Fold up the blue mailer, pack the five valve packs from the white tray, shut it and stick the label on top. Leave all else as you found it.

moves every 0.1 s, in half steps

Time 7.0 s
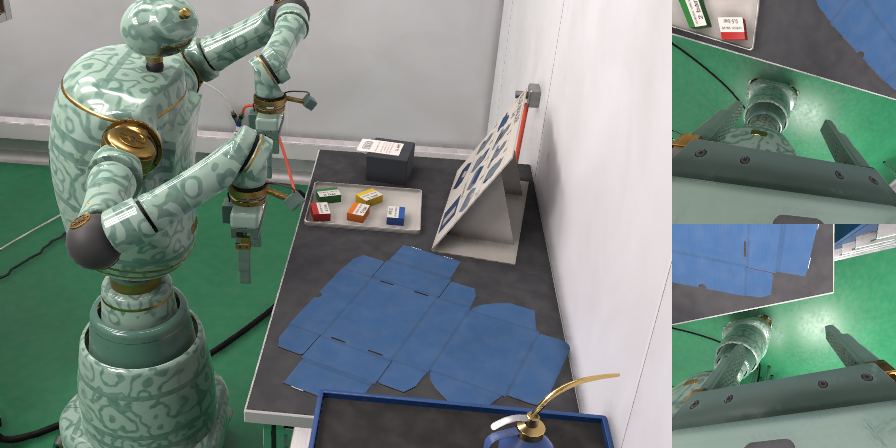C531 R468716572500600499494499400110e406691547 L471716669500600500494500400110e477653741

hold
R498494500 L498494500
R498484500e498486500 L498484500e494484501
R498470500e496472501 L498470500e490468500
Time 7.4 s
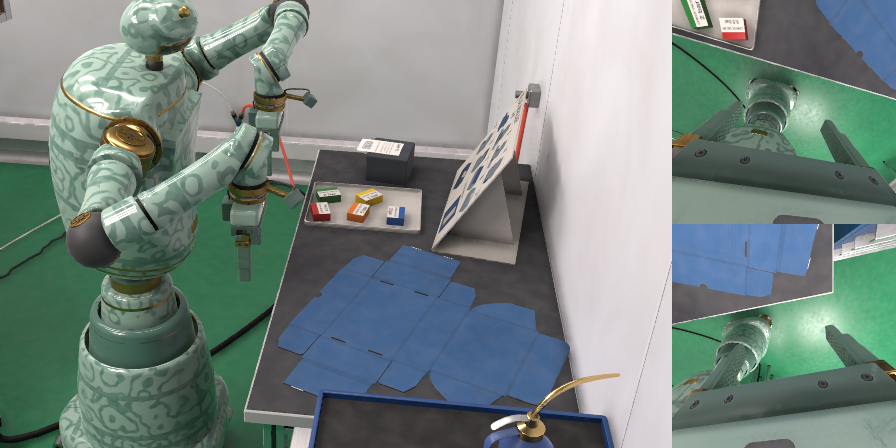C531 R468713571500600499494499400110e406690547 L471713669500600500494500400110e477652741

R496454501500500498500e496458503 L496456501500500498500e486456501
R496446503e500454502 L496448501e484450501
R498438500e500444502 L498440500e482446502
R500442500e498444502 L500442500e482448502
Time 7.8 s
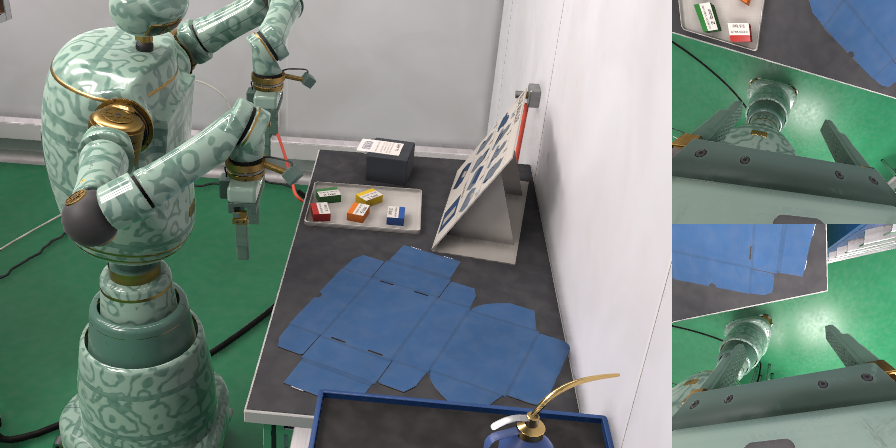C531 R467701571501600499494499400110e406680547 L471702669501600500494500400110e473641741

R500454500e500456502 L500454500e486456501
R500462502e500464502 L498460500e490460500
R500460500e500462502 L500460500e490460500
R500458500e498458502 L500460500e490458500
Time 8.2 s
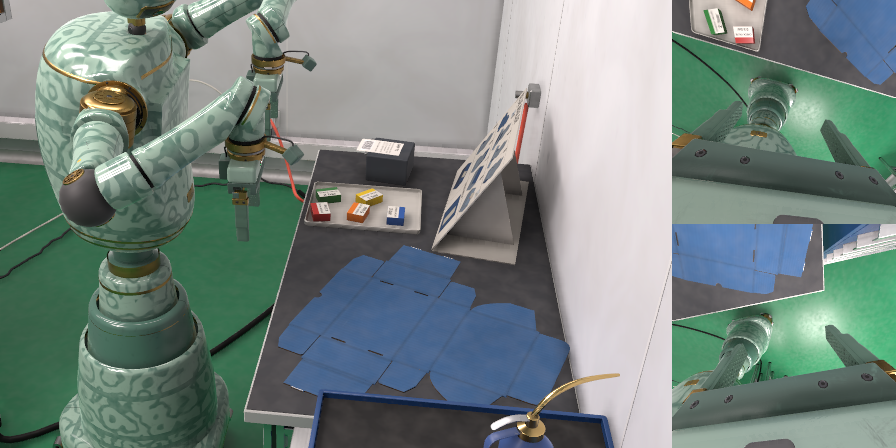C531 R467693571501600499494499400110e406671548 L471693669501600500494500400110e470632741

R498456500e498456502 L498456502e490456500
R500454500e498452502 L500454500e490454500
R500454500e498448502 L500454500e490456500
R500460502e498452502 L500462500e492460500
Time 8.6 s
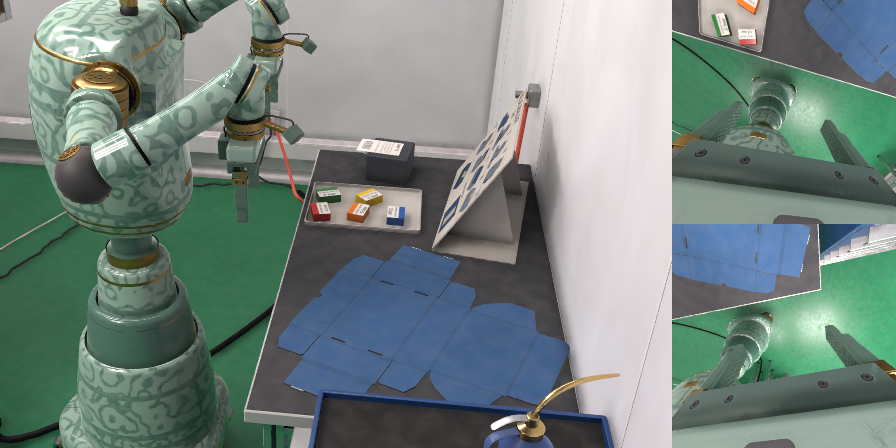C531 R468683571501600499494499400110e406661548 L471684669501600500494500400110e468623741

R500470502e494458501 L500472502500500502500e496466499
R500486500500500502500e498474500 L502486500
R500496500e498490498
hold
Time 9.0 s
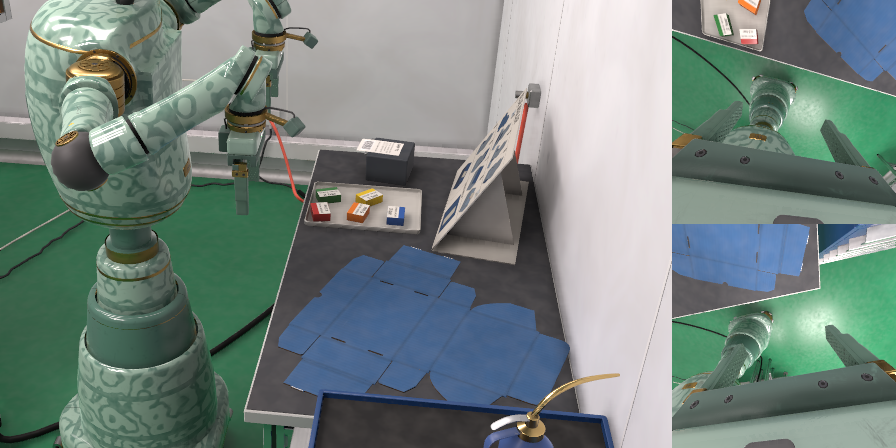C531 R468681572500600499494499400110e405655549 L471682669500600501494501400110e468618741

hold
L498496502
hold
B501500499
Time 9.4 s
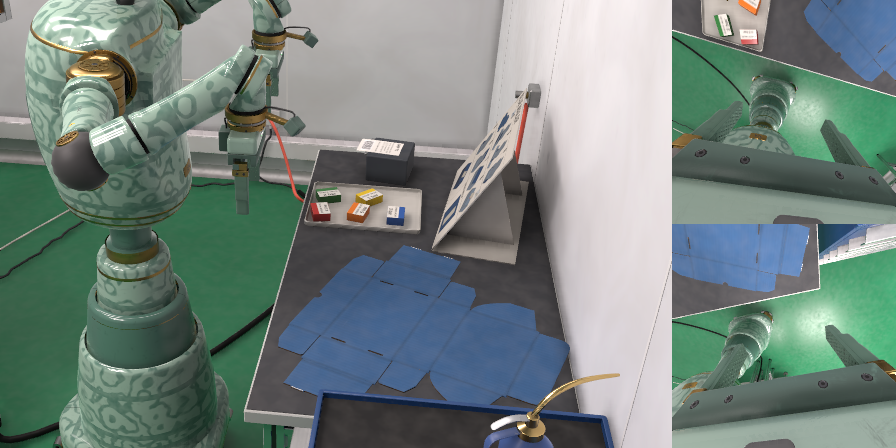C531 R468681572500600499494499400110e405655549 L471681669500600501494501400110e468618741

B503499498
B507498496
B510497493
B513496490
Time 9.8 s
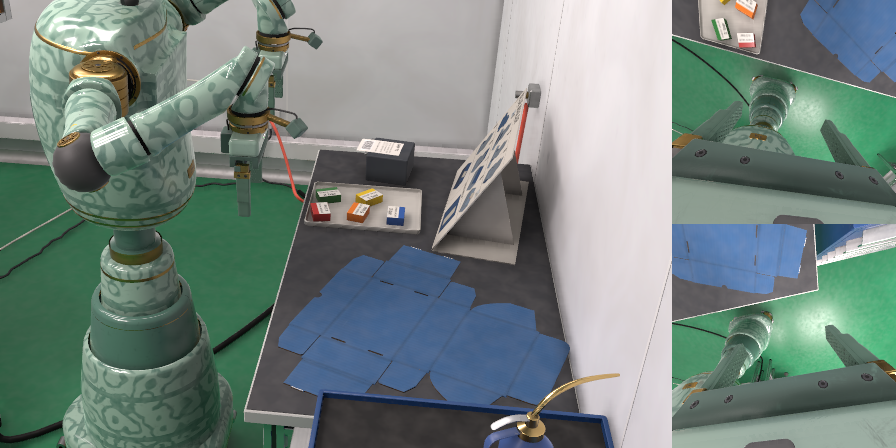C531 R469681570500600499492499400110e406655547 L473681667500600501493501400110e471618739

B517494489
B520493487
B522493485
B524493484
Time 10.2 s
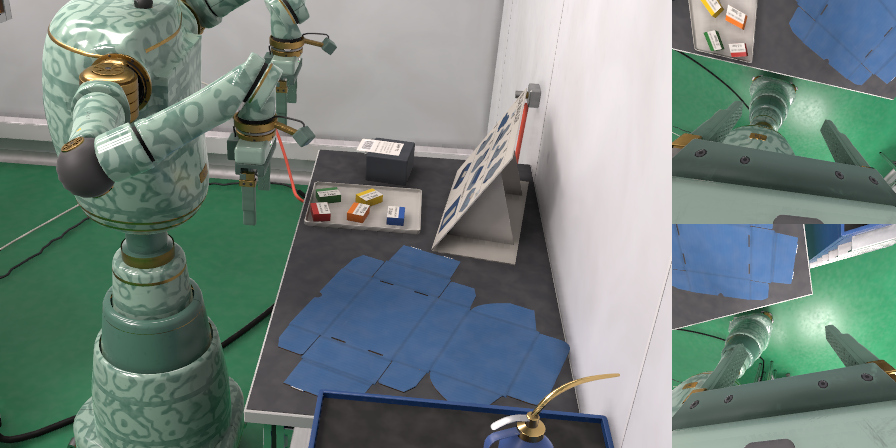C531 R473681562500600499488499401110e409655543 L482681660500600501489501401110e481618733

B526492482
B527491481
B529490480
B530490480
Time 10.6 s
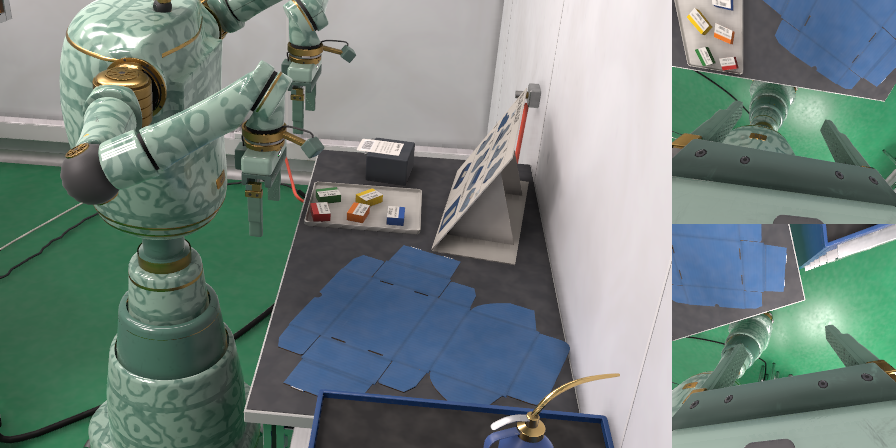C531 R477681553500600499483499402110e412655538 L491681650500600501483501401110e494618723

R500500500 B531490479
B531490479
B531490479
B530490480
